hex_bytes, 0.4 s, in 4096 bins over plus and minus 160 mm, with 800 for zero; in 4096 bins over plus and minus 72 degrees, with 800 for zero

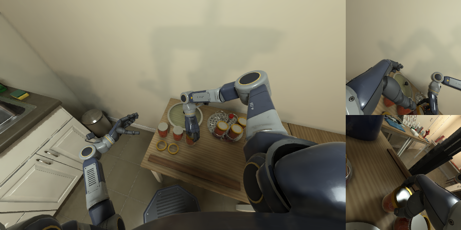R 126 639 346, 2 100 -3, 22 -4 -98, 63, tips 15 7 125, 24 84 125, 6 86 125, -10 43 56, -22 42 51. L -192 508 338, 96 7 27, 27 0 -96, 96, tips 15 12 123, 21 -106 124, 4 -106 126, -12 -107 122, -27 -103 103. Base. Camera 742, 0 79 61, 100 0 0

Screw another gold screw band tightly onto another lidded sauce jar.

80080B82D7F87FF848825800800800800800800800800800800800800800800800800800800800800800000800800800800800800800800800800800800800800800800800800
